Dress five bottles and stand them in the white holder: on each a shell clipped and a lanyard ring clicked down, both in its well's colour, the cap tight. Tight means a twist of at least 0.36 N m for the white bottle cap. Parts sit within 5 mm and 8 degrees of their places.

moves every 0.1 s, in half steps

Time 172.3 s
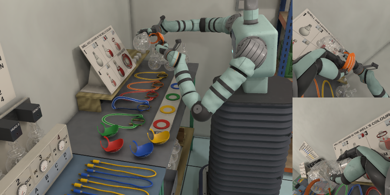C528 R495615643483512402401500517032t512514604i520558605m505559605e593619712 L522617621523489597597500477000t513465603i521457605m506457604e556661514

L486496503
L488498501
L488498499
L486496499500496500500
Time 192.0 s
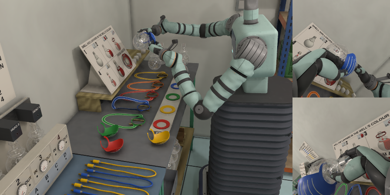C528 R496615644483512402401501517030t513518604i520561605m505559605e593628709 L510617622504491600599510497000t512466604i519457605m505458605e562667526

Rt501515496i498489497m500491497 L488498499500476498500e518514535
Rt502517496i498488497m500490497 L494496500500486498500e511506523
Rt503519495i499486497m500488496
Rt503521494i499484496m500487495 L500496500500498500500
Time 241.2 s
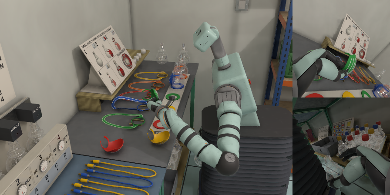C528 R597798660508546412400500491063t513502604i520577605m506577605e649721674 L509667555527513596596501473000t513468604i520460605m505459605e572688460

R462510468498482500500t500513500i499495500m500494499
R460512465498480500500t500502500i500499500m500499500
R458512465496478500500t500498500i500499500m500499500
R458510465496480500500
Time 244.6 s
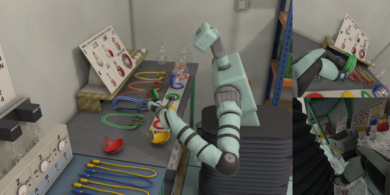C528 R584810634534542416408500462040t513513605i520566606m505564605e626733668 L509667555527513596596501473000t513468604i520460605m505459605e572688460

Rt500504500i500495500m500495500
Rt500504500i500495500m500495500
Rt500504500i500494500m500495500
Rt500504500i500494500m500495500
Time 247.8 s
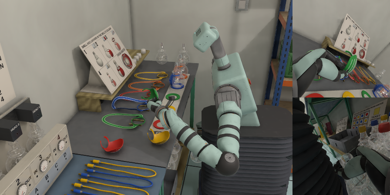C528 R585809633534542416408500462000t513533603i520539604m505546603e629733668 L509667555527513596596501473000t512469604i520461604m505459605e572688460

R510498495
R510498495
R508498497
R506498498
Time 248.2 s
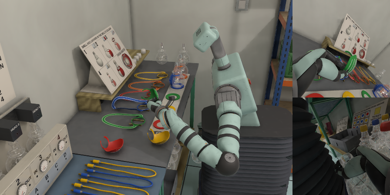C528 R587809633534542416408500462000t513534603i520539605m505545603e630733667 L509667555527513596596501473000t512469604i520461604m505459605e572688460

R504498498
Rt503507498i497492497
hold
hold
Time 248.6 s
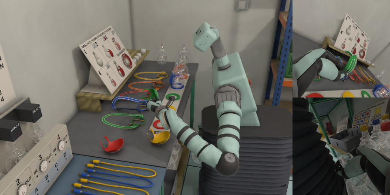C528 R587809632534542416408500462000t514533603i521539604m505545603e630733667 L509667555527513596596501473000t512469604i520461604m505459605e572688460

Rt503508497m500489493
hold
Rm501489493
Rm502493494
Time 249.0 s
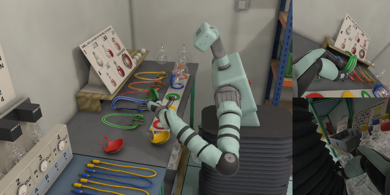C528 R587809632534542416408500462000t514533603i521538604m504535597e630733667 L509667555527513596596501473000t512469604i520461604m505459605e572688460

Rm501495494
hold
Rm500497495
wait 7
R502496500
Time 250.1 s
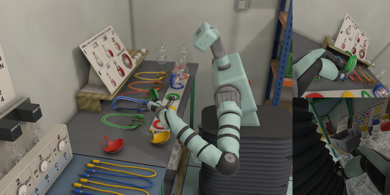C528 R587809632534542416408500462000t515533603i521538604m505531591e630733667 L509667555527513596596501473000t512469604i520461604m505459605e572688460

R502492500
R502490500
R502490500
R500490500
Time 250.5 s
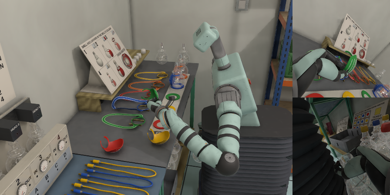C528 R588808632534542416408500462000t515533603i521538604m505531591e632732667 L509667555527513596596501473000t512469604i520461604m505459605e572688460

R500488500
R502488500
R502490500
R500492502
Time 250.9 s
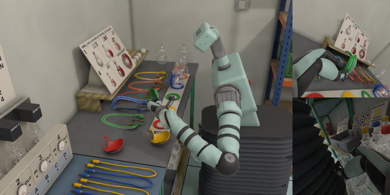C528 R588806632535542416408500462000t515533603i521538604m505531591e634731668 L509667555527513596596501473000t512469604i520461604m505459605e572688460

R500494502
hold
hold
hold
R501494510
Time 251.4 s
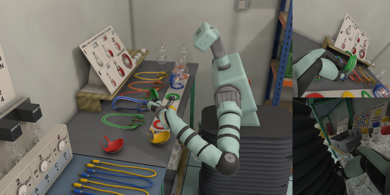C528 R588806632534542416408500462000t515533603i521538604m505531591e634731668 L509667555527513596596501473000t512469604i520461604m505459605e572688460

R503490520
R504488530
R506486536500502500500
R511480543498510498500
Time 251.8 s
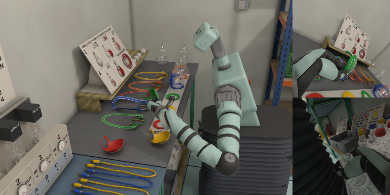C528 R588803639534542416407500462000t515533603i521538604m505531591e635729671 L509667555527513596596501473000t512469604i520461604m505459605e572688460

R519476545496518496500
R523476546496522496500
R523476546496522496500
R525474544496524496500
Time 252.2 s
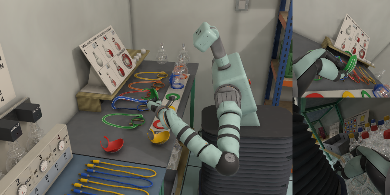C528 R592798649522539411403502477000t515533603i521538604m505531591e643725674 L509667555527513596596501473000t512469604i520461604m505459605e572688461

R530474540496524496500 Lt505477489i496511494
R530474536496524496500
R532474534496524494500
R530476530496522494500
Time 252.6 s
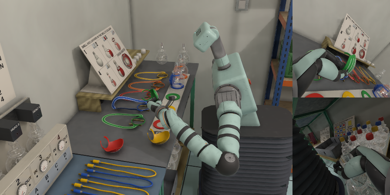C528 R598793657507537407400506495000t515533603i521538604m505531591e652719674 L509667555527513596596501473000t513468604i519460605m505459605e572688461

R528478528496520496500
R525480524496518498500
R521484519496514498500
R515486517498512498500
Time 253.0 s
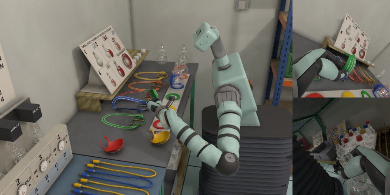C528 R603789663495535406401509509000t515533603i521538604m505531591e658715673 L509667555527513596596501473000t513468604i519459605m505459605e572688461

R513488513498510498500
R510492507
R504496502500502500500
hold
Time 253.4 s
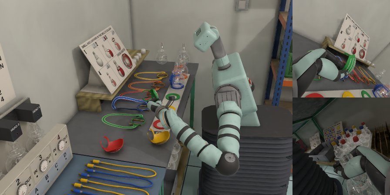C528 R605787665491534406401510513000t515533603i521538604m505531591e660714672 L509667555527513596596501473000t513468604i519459605m505459605e572688461

hold
L504496500
R500492500e498500494 L504488500500500502500
R498482502500500502500e499492492 L504478498e502484500
R498470500e500480496 L506466498e504472502
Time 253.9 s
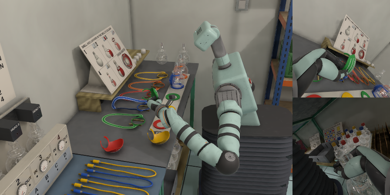C528 R604785665490534406401510514000t515533603i521538604m505531591e660713671 L510665555527513596596502473000t513468603i519459605m505459605e572686460

R500462500e502468498 L506458500500500502500e504462504
R502454500e504462498 L504450500e504454504
R500446500e508458497 L502446500t503479490e502448502
R500446500e510458497 L502446498e502448502
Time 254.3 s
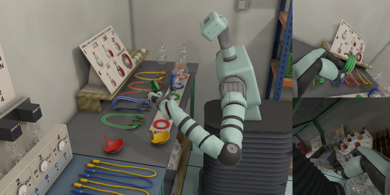C528 R604775665490534406401509514000t515533603i521538604m505531591e662704670 L510654555527513596596503473000t513468603i519459605m505459605e573676461

R500454500e506462498 L502452498e504454502
R500462500500500502500e500466500 L500462500e506460504
R502462500e500466500 L500462500e506460504
R502458500e504462498 L502456500e504458504
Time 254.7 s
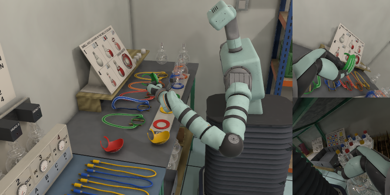C528 R604766665490534406401509514000t515533603i521538604m505531591e663696670 L510645555527513595596502473000t513468603i519459605m505459605e574666462

R502458500e502464498 L502458500e506460504
R502460500e502464498 L502460500e506460504
R500462500e502464500 L502462500e506460504
R500460500e504464500 L502460500e504460504
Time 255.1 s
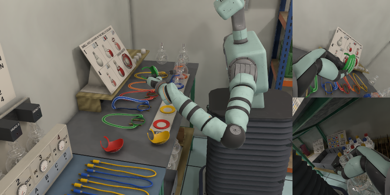C528 R604757665490534406401509514000t515533603i521538604m505531591e663688669 L510636555527513595596502473000t513468603i519459605m505459605e575657463

R502460500e502464498 L500460500e504462504
R502460500e502464498 L500462500e504462504
R502460500e502464498 L502462500e504462504
R502460500500500498500e504464498 L502458500e504460504
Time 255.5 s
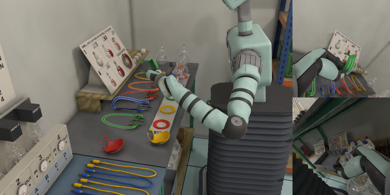C528 R604748665490534406401509514000t515533603i521538604m505531591e664680669 L510628555527513595596502473000t513468603i519459605m505459605e575649464

R502460500e502464498 L500460500500498500500e504462504
R502460500e502464498 L500462500e504462504
R502460500e502464498 L502462500e504462504
R504462500e502464498 L502462500e504462504
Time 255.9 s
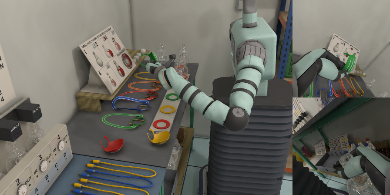C528 R604740665490534406401509514000t515533603i521538604m505531591e665672669 L510620555526513596596502473000t513468603i519459605m505459605e576640465

R504466500e498466500 L500468500498500498500e504464506
R502474500e492472499 L500476500e504472506
R502486500500498498500e494484498 L500486500e504484504
Re498496498 Le502494500
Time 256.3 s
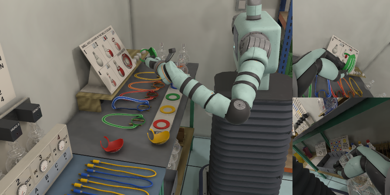C528 R605735665491534406401510513000t515533603i521538604m505531591e663666668 L510615555526513596596501473000t513468603i519459605m505459605e577634466

hold
R500496500
hold
hold
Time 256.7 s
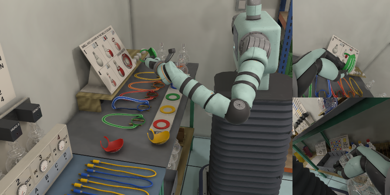C528 R604735665491534406401510513000t515533603i521538604m505531591e663666668 L509615555526513596596501473000t513468603i519459605m505459605e577634466

R498486500
R494476500 L502496500
R492470499498502500500
R490466497
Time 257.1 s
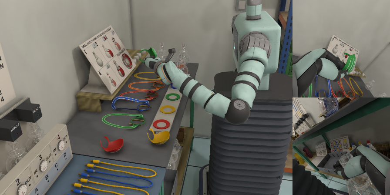C528 R603730664491533406402511514000t515533603i521538604m505531591e666665668 L509615555526513596596501473000t513468603i519459605m505459605e577634466

R486458497498500500500
R484450495498498500500
R482440493498498498500
R478434493496498498500
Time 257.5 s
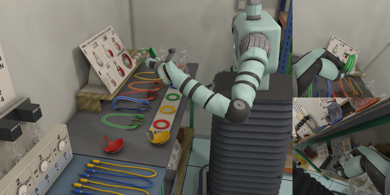C528 R599719663493533406402513512000t515533603i521538604m505531591e672661669 L509615555526513596596501473000t513468603i519459605m505459605e577634466

R477430489496498498500
R477424487496498496500
R475420484496498496500
R473420482496496496500
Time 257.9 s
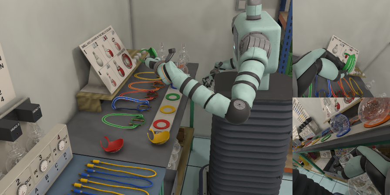C528 R593702660496532405402516510000t515533603i521538604m505531591e677655673 L509615555526513596596501473000t513468603i519459605m505459605e577634466

R473420478496496494500
R472418474496496494500 Lt502479491m499511493
R472418470496496494500
R472422468496498494500
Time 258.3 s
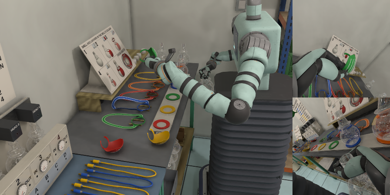C528 R588687655500530405403521507000t515533603i521538604m505531591e679649680 L509615555526513596596501473000t512468604i519460605m505459604e577634466

R470426466498498494500
R470428462498498494500
R470436462496498494500e476492533
R470444462496498494500e470498530
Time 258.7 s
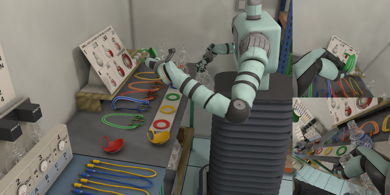C528 R580670645504529404404528504000t515533603i521538604m505531591e675646689 L509615555526513596596501473000t512468604i519460605m505459604e577634466

R472450462498498494500e466498532
R472456464500500496500e462500530
R472462466498502496500e460504526
R474466468498502496500e459506521
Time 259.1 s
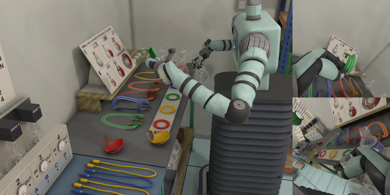C528 R573662637505528404405532504000t515533603i521538604m505531591e666646696 L509615555526513596596501473000t512468604i519460605m505459604e577634466

R474472468500500496500e455508519
R472474470500502496500
R472476472
R474480472502504498500
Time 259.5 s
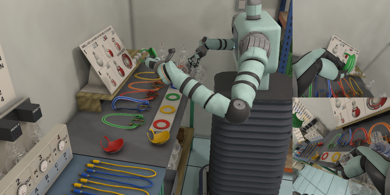C528 R567657631505528404406534505000t514533603i521538604m505531591e655648699 L509615555526513596596501473000t512468604i519460605m505459604e577634466

R472482474502504498500
R470482474500504500500
R468482474500506500500
R464484474502508500500
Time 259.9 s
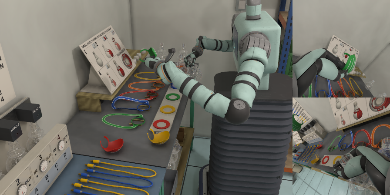C528 R560654625502529404407535508000t514533603i521538604m505531591e644652699 L509615555526513596596501473000t512468604i519460605m505459604e577634466

R460486473502510500500e445532479
R454486473502510502500e442536470
R448486473504514504500
R443488474504518504500
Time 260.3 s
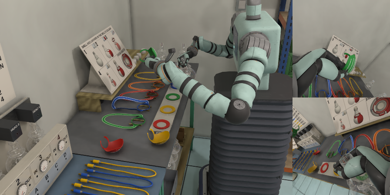C528 R547651618492531405408533518000t514533603i521538604m505531591e631659694 L509615555526513596596501473000t512468604i519460605m505459604e577634466

R445490479504520506500
R449492483503522510500
R457496487503524510500
R464498492503524510500
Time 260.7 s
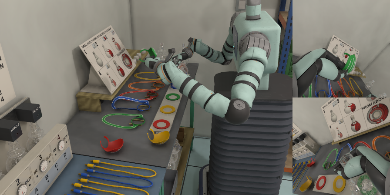C528 R536650615477532408409528532000t514533603i521538604m505531591e623666683 L509615555526513596596501473000t512468604i519460605m505459604e577634466

R470502494503522512500
R478504497503522512500
R486506497503520510500 Li497512495
R490508497503518510500
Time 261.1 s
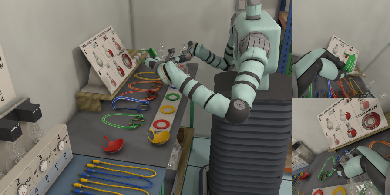C528 R530651614460531414414519547000t514533603i521538604m505531591e624672671 L509615555526513596596501473000t512468604i519459605m505459604e577634466

R494508500503518510500
R498508500501516508500
R502510500502512506500
R502514500502508506500
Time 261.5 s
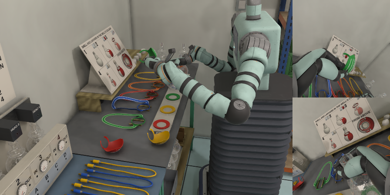C528 R528654613448530420419513557000t514533603i521538604m505531591e629675662 L509615555526513596596501473000t512468604i518459605m505459604e577634466

R502522500
R502526502
R502526502500502500500
R504520502
